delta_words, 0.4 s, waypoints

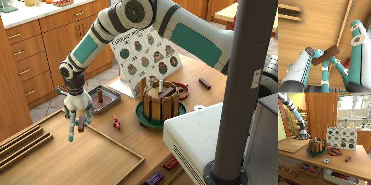R -254 766 931, 0 100 0, 100 0 9, 18, tips 0 -16 146, 100 -32 139, 10 15 146, -9 15 146, -100 -32 140. Base. Camera 847, -2 56 83, 100 3 0

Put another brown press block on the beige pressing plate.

R right 91 up 62 away 37 cw 13 close 15t500511494i491503505m498492496r503491495l507503504 B500500500
